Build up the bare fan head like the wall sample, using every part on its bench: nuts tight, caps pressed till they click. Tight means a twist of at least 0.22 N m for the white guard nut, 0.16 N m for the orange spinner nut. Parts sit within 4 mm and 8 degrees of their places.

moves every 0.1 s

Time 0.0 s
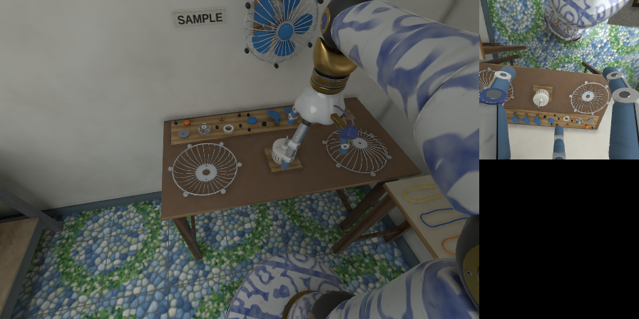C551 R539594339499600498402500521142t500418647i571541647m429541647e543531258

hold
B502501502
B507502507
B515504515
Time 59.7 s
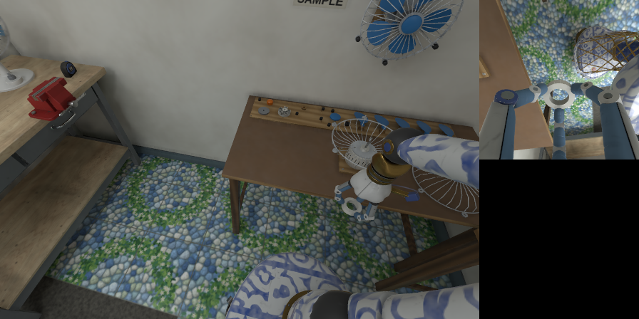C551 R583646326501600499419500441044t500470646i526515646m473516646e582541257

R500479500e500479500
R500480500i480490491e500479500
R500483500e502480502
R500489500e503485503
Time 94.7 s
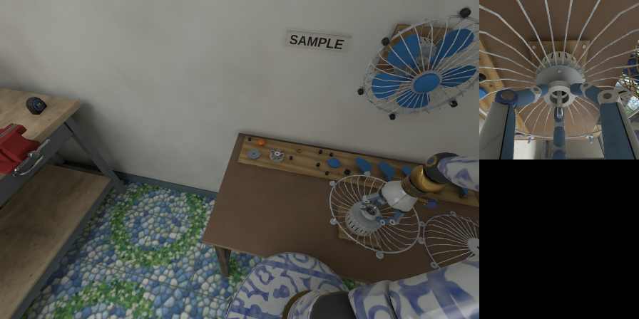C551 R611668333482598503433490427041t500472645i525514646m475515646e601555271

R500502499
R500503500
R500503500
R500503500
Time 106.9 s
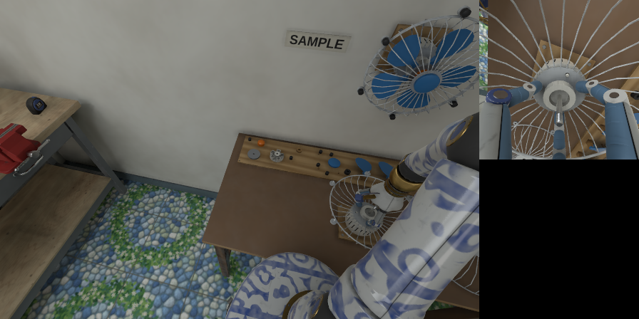C551 R608672334498600501538500592061t500461646i533519646m466520646e574547294

R500500500500443500500
R499500500500443500500
R499500500500443500500
R500500500500443500500
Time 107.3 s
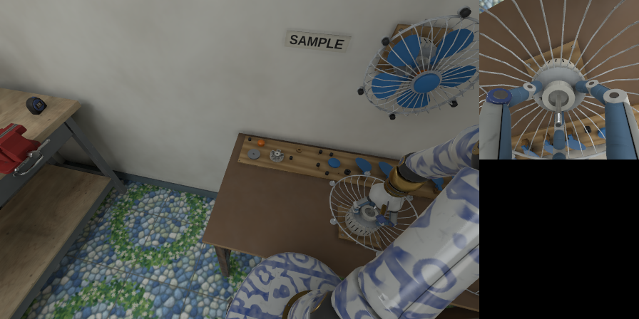C551 R608672333499600499446500584061t500461646i533519646m466520646e579547289

R501500499500443500500
R500500499500442500500
R500500500500442500500
R500500501500443500500
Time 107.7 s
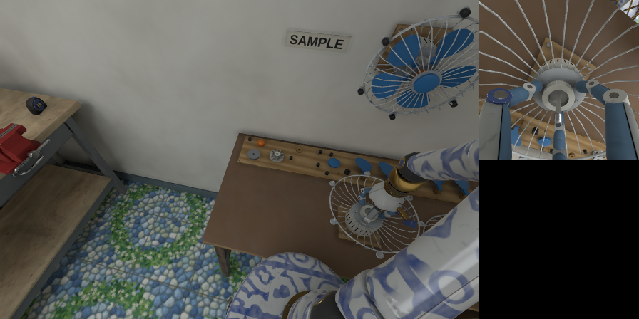C551 R609672333500600498401500514061t500461646i533519646m466520646e585548285

R501500501500443500500
R500500500500443500500
R500500500500443500500
R500500500500445500500
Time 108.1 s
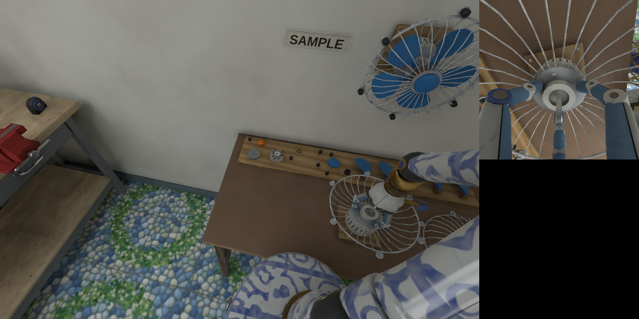C551 R609672333501600498418500443061t500461646i533519646m466520646e591550280

R500500500500457500500
R500499500500471500500
R500500500500486501500
R500500500
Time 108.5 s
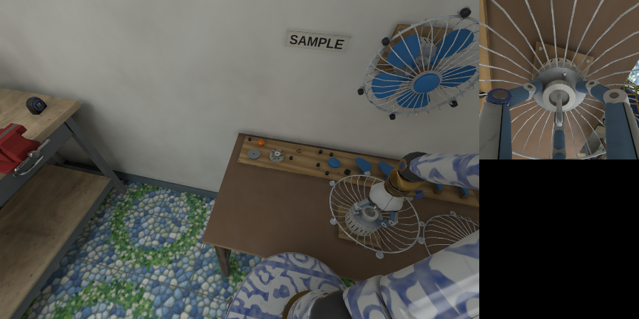C551 R610672333502600499452499412061t500461646i533519646m466520646e594552278

hold
hold
Rt500504500i496498500m504497500
R500500499
Ri496498500
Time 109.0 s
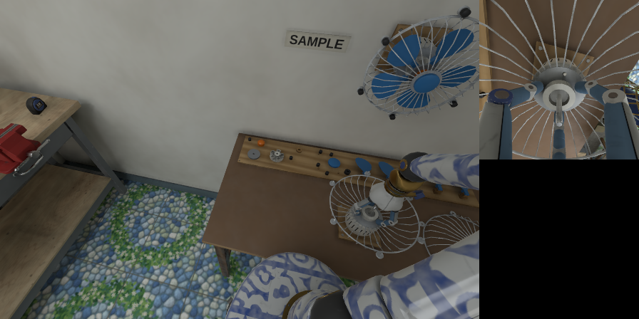C551 R610672333501600499452499412055t500464646i530518646m469518646e594552277

Rt500504500i497498500m504498500
Rt500504500i497498500m504498500
R500499500500502499500i497498500m504498500
R500499500500514499500t500500501i500499500m501500500
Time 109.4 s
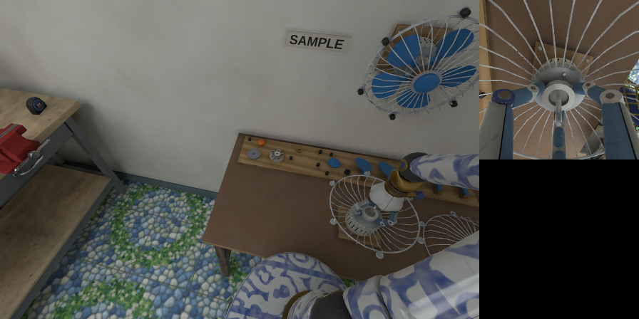C551 R610672333502600499451500413049t500467646i528516646m472516647e594551277

R500500500500529500500t500511496i486491494m515491494
R500500500500543500500t500523491i472484485m528483485
R500499500500552500500t500530485i464480477m536478476
R500499500500556500500t500529486i465481478m535479477
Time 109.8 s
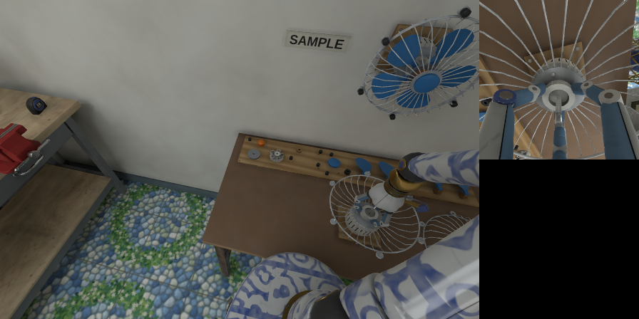C551 R609672333501600498411500454044t500469646i526514645m475516646e590549281

R501499500500558500500
R500499500500558500500m534479478
R500499500500558500500
R500499500500558500500
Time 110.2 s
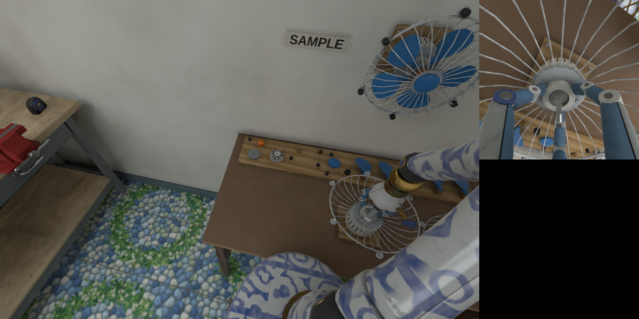C551 R609673333499600499407500537043t500470645i526514645m475516646e584548286

R500499500500557500500
R500498500500557500500
R500498500499557500500
R500498500499557500500
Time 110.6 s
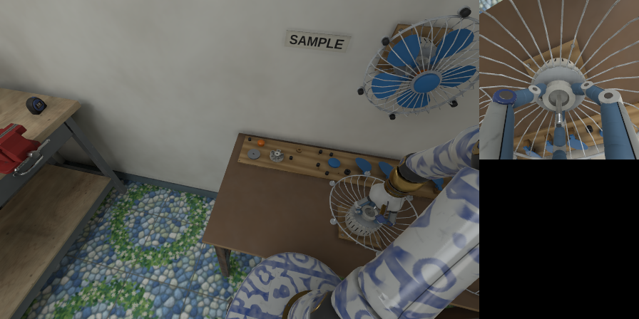C551 R608673333498600500467500594043t500470645i526514645m475516646e579547290

R499498499500557500500
R499499499500558500500
R499499500500558500500
R499499500500557500500
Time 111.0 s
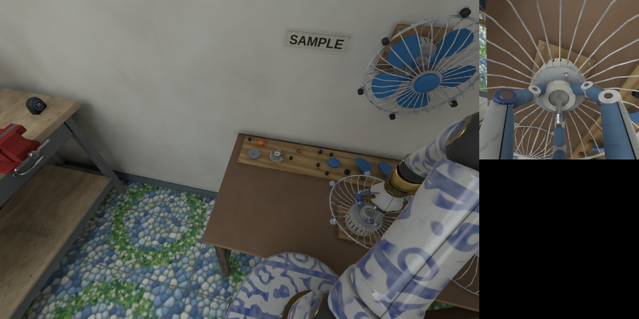C551 R608673334498600501550500587043t500470645i526514645m475516646e573547295

R499498500500557500500
R499498500500557500500
R499499500500558500500
R499499500500557500500
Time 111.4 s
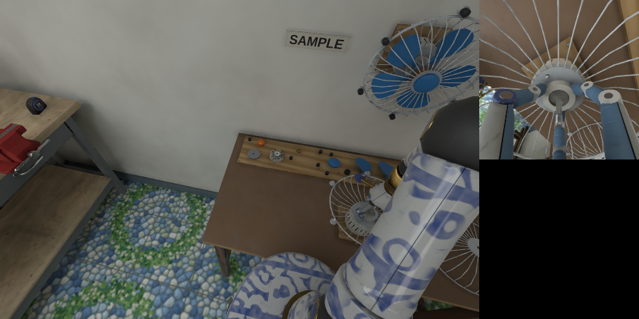C551 R609673334500600502598500519043t500470645i526515645m475516646e568548299

R499498500500557500500
R499498500500557500500
R499498500500558500500
R499498500500557500500
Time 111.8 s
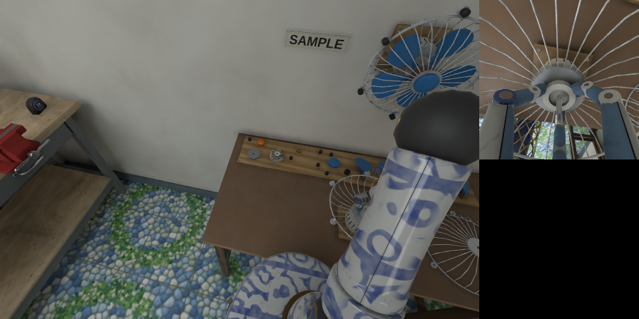C551 R610673334501600501579500438043t500470645i526514645m475516646e562549304

R499498500500557500500
R499498499500557500500t500527487i465482478m534477477
R499498500500558500500
R499498500500558500500
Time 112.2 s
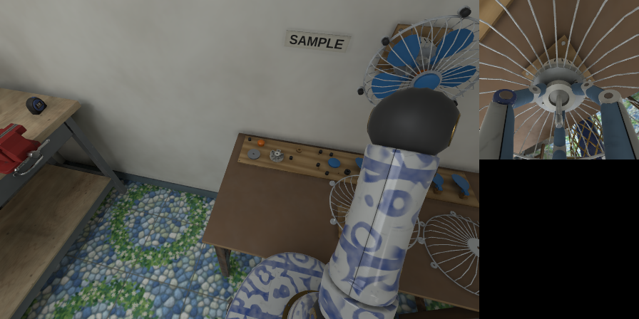C551 R610673333502600500516500401043t500470645i526514645m475516646e556552309

R499498500500557500500
R499499500500557500500
R499499500500555500500
R499499500500543500500
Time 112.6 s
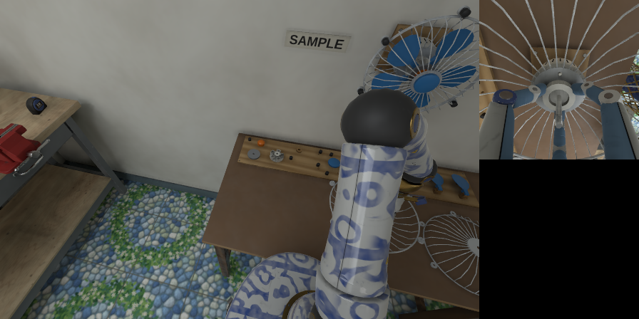C551 R609673333501600499429500430043t500470645i526515645m475516646e550556315

R499499500500529500500
R499499500500515500500
hold
hold
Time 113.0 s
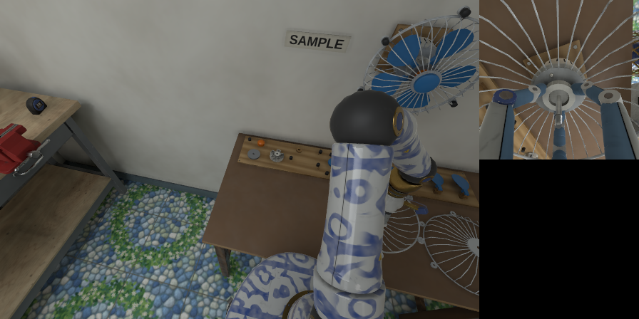C551 R609673333501600499412500452043t500470645i526515645m475515646e548558317

Rt500521491i472486485m527483485
R500499500t500507498i490495497m510494497
Rt500499500i500500501m500500501
Rt500499500i501500500m499500500
Rt500498500i501501500m499500500
Ri501501499m498501499
Rt500496500i504502500m495502500
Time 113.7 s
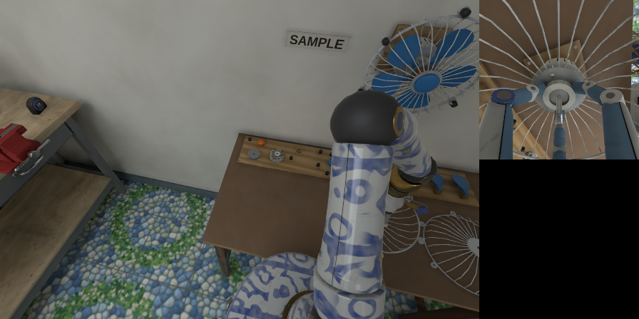C551 R609673333501600498412500452049t500467646i529516646m473517646e548558317

Rt500495500i505503500m494503500
Rm495502500
hold
R500500499500498500500t500499501i501501501
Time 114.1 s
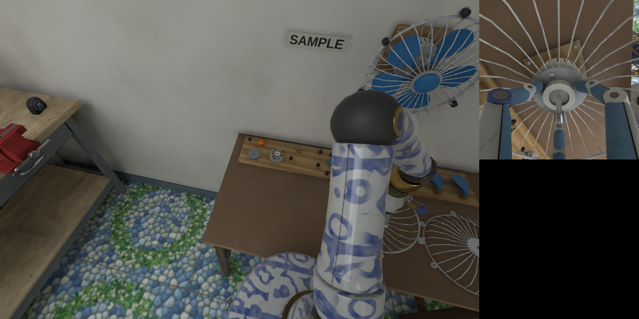C551 R609673333501600498413500452060t500462646i533519646m467519646e548558317

R500500499500486500500
R500499500500471500500
R500499500500457500500
R500499500500448500500
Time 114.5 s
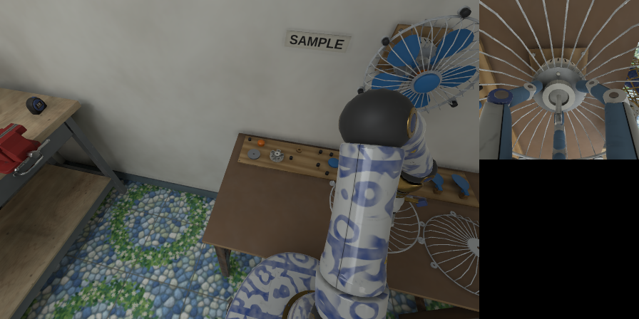C551 R610673333501600499438500422061t500462647i533519647m467519646e551555314

R500500500500443500500
R500500500500443500500
R500499500500443500500
R500499500500443500500
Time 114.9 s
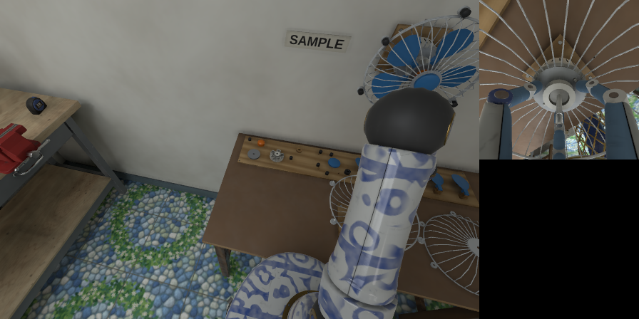C551 R610673333502600500518500402061t500462647i533520647m467519646e557551308

R500499500500443500500
R500500500500442500500
R500500500500442501500
R501500500500443501500
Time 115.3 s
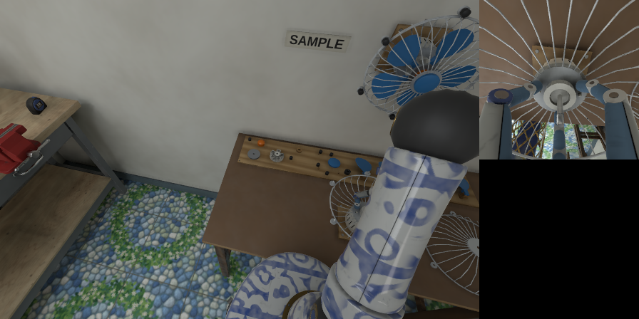C551 R609673334501600501586500449061t500462647i534519647m467519646e563549303

R501500500500443500500
R500500500500443500500
R499500499500443500500
R499500499500443501500
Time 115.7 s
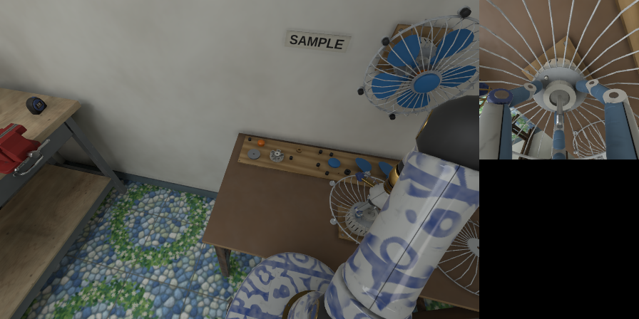C551 R609673334500600502595499531061t500462647i534519647m467519646e569547299

R500499499500443501500
R501499500500443501500
R500500500500442500500
R499500500500442500500
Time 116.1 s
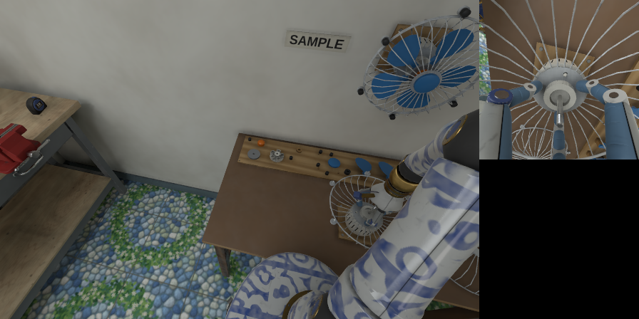C551 R608673333498600501539500592062t500462647i534519647m466520646e574547294

R499500500500443500500
R500500500500444500500
R500500500500443500500
R500500500500443501500
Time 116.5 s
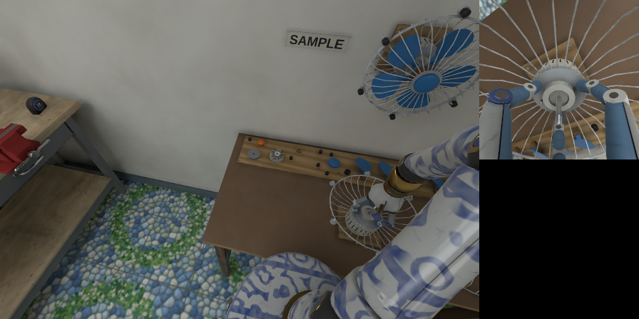C551 R608673333499600500466500594062t500462647i534519647m466520646e579547290

R500500500500442500500
R500500500500443500500
R500500500500443500500
R500500500500443500500
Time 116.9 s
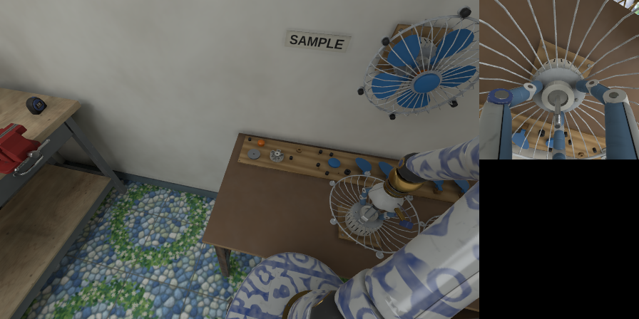C551 R609673333499600498406500535062t500462647i534519647m466520646e585548285

R500500500500443500500
R500500500500442500500
R501500500500442500500
R500500500500445500500
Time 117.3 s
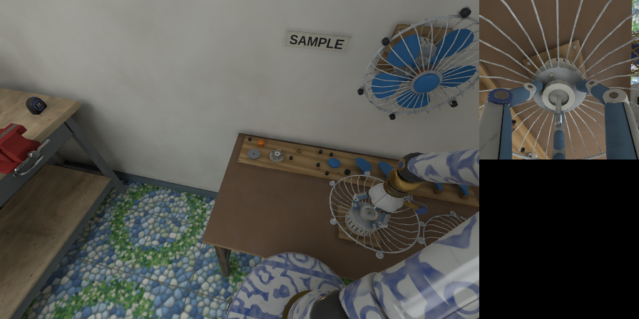C551 R609673333501600498418500443062t500462647i534519647m466520646e591550281

R500500500500457500500
R500500501500472500500
R500500500500486500500
R500500500
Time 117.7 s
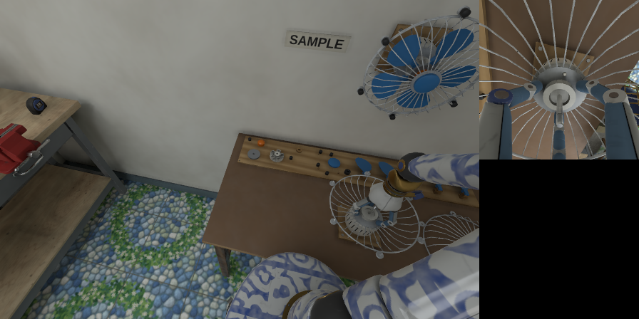C551 R610673333502600498452500412061t500462647i534519647m466520646e594552278

hold
hold
R500499500t500505500i495497500m504498501
R500499500500500501500
Rt500505500i495497500m504498500
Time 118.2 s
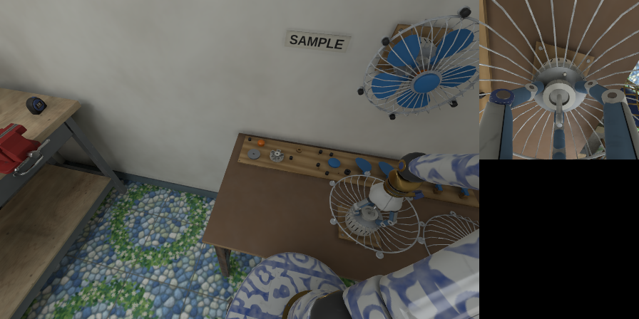C551 R610673333502600499453500412055t500465647i530518647m468518647e595552278

Rt500505500i495497500m505497500
Rt500505500i495497500m505497500
R500499500500503500500t500501500i499499500
R500499500500514500500m505497500
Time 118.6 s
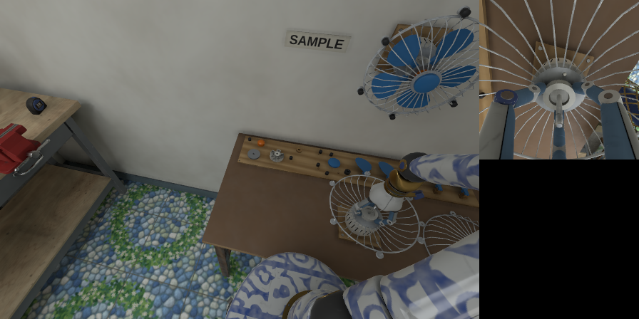C551 R610673333501600499451499413048t500468647i528516648m473516647e594552278

R500499500500528500500t500513495i484491493m514492494
R500499500500541500500t500525490i469484484m527484485
R500500500500551500500t500533484i460478474m536478475
R500499500500555499500i462479475
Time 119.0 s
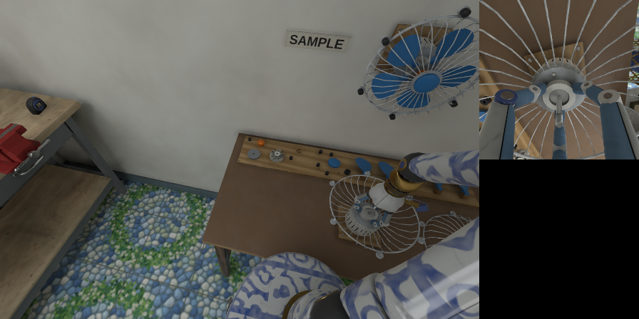C551 R609673333500600498412499453044t500470646i526515646m475516646e590550281

R500499499500556500500m535478476
R499499499500556500500
R499499499500556500500
R499499499499555500500
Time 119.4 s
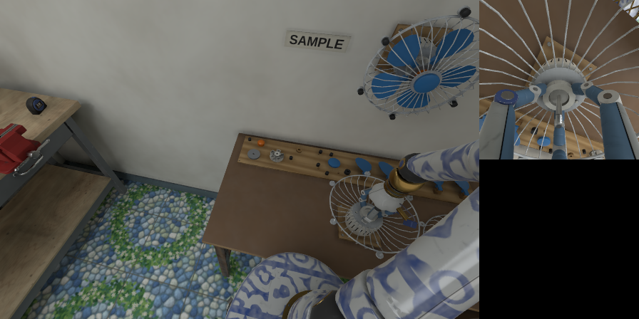C551 R609673333499600499406500533043t500470646i526515646m475515646e584548285

R500499499500556500500
R500499499500556500500
R500499499500556500500
R499499499500556500500
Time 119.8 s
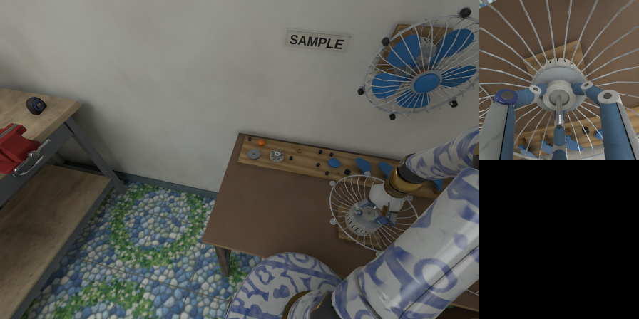C551 R608673333498600500461500592043t500471646i526515646m475515646e579547290

R499499499500555500500
R499499499500556501500
R499498499500556500500
R499498499500556500500
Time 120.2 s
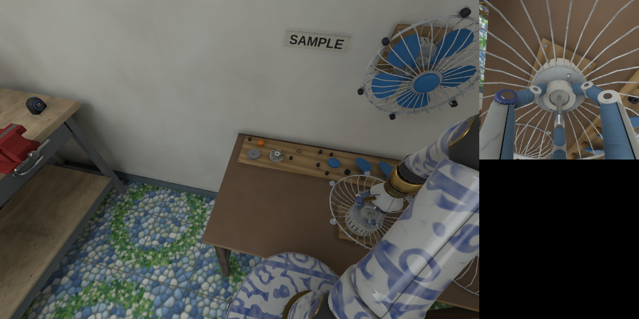C551 R608673334498600501532499595043t500471646i526515646m475515646e574547294

R500498499500555500500
R500498499500555500500
R500498499500555500500
R500498500500556500500
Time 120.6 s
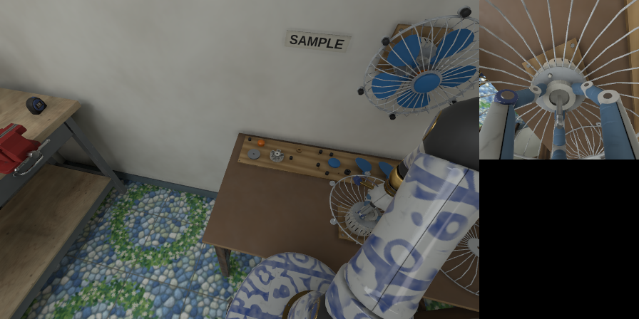C551 R609673334500600502592499540043t500471646i526515646m475516646e569548298

R500498500500556500500
R499498500500556500500
R499498499500556500500
R500498499500555500500t500530485m535477475
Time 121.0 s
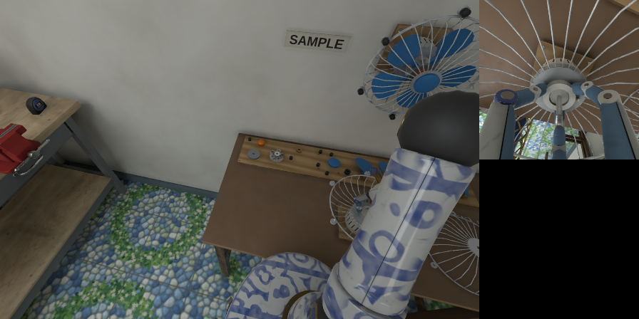C551 R609673334501600501587500450043t500471646i526515646m475515646e563549303

R500498500500555500500
R500498500500555500500
R499498500500556500500e487504509
R499498499500556500500
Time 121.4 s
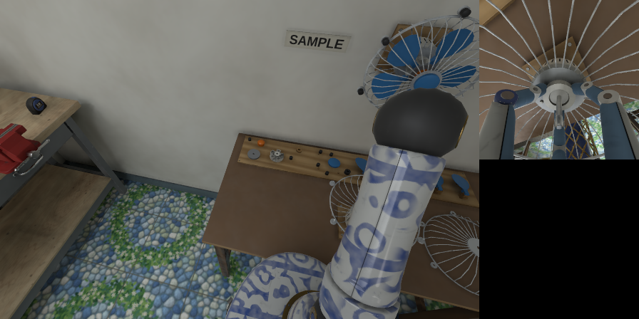C551 R610673333502600500522500402043t500470646i526515646m475515646e558551308

R499498499500556500500
R499498499499556500500
R499498499499553500500
R500498499500542500500i461482476m533476476
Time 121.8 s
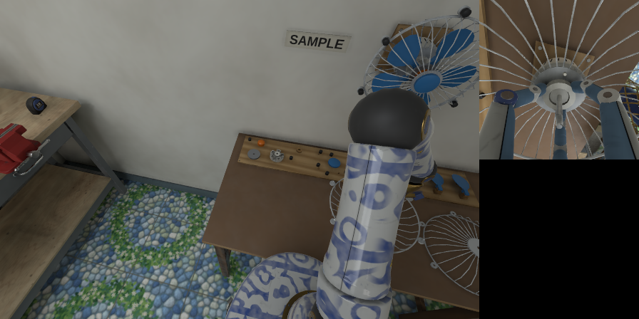C551 R609673333501600499444499417043t500470646i529511646m478518646e552555313

R500497499500529500500i458485476m530473477
R501497498500516500500i456489475m526470477
Ri454490475m524468477
Ri454491475m524466477
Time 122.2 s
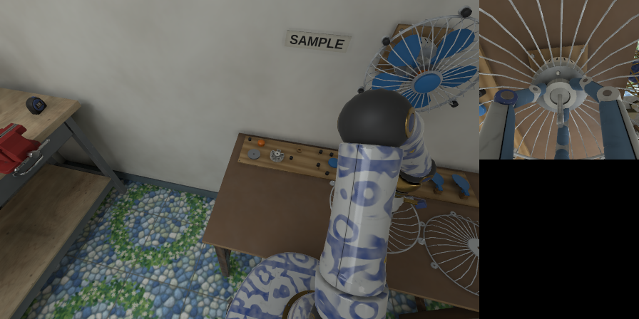C551 R609673333501600499425500434044t500470646i531508646m482521645e550556315

Ri453492475m523466477
Rt500524490i461490481m522473483
Rt500508497i487496496m508491496
Rt500499500i501500500m500501500
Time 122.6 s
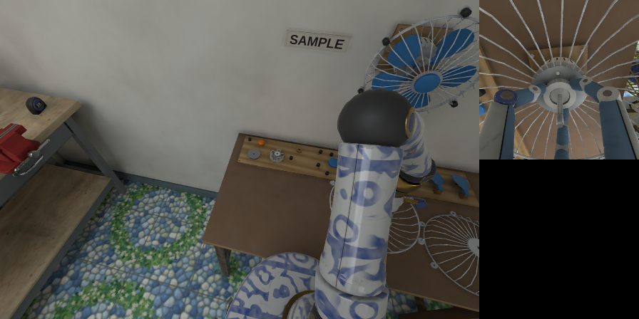C551 R609673333501600499425500434045t500469646i531508647m481520646e550556315

Rt500499500m499501500
Rt500499500i501501500m499501500
Rt500499500i502502500m499500499
Rt500495499i505505500m494501499
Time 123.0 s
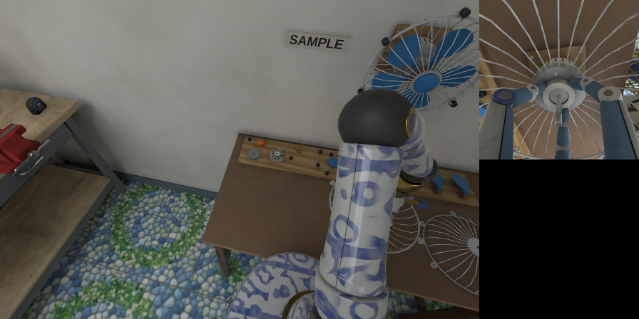C551 R609672333501600499424500435050t500466647i533509647m478523646e550556315

Rt500493500i503507500m490501500
Rt500495500i501507500m489498500
Rt500499501i499506500m493497501
R500498500t500501500i498504500
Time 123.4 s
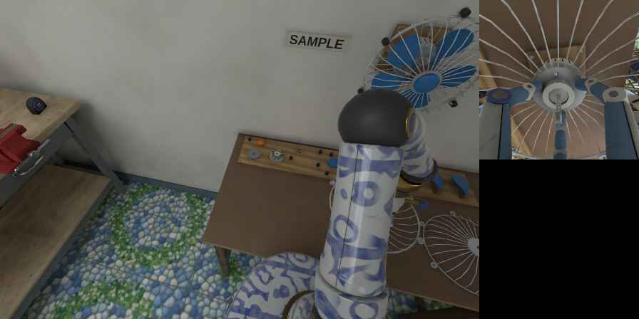C551 R609672333501600499424500435062t500461646i535516647m469522646e550556315

R500489500
R500480500m500499500
R500475500
R500474501m500499500
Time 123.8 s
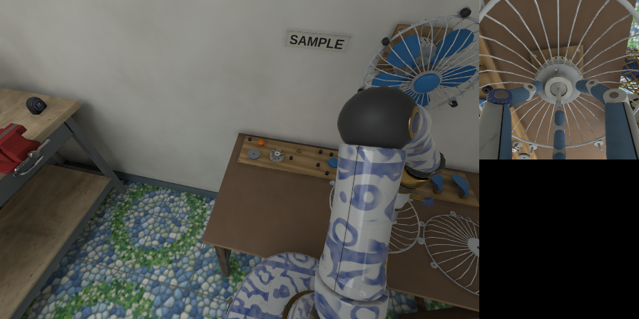C551 R609665333501600499424500435061t500462646i534519647m467520647e548553311

R499476505499497500500
R496478511499492500500
R487483525500481500500
R480488539500470500500
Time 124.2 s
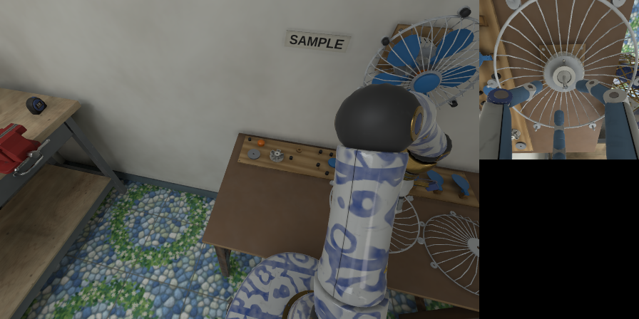C551 R607656339501600499434500425061t500462646i534519647m467519647e544549308

R476492548500464500500
R475495553500460500500
R474499554501457499500
R474504552502456499500
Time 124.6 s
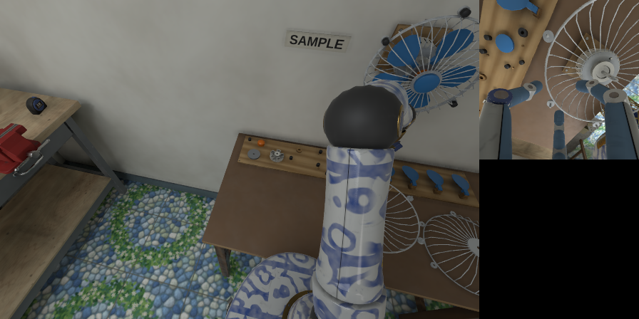C551 R598653358503600499478499402061t500462646i534519647m467519647e542553312

R479514549502455498500
R486523546502453497500
R495532543502454497500
R503539539502455496500
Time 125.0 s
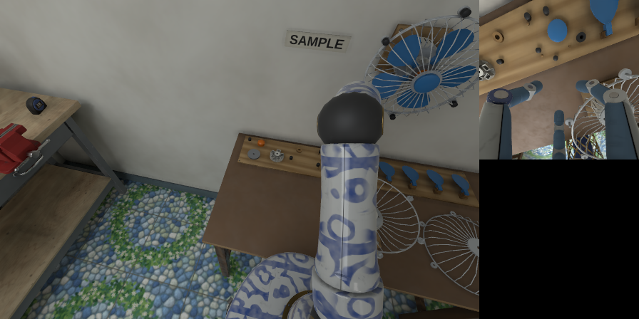C551 R590662381506600503552500414061t500462646i534519647m467519647e545562320

R514545531502454496500
R523546522501454496500
R534542512500452496500
R542534504500451496500
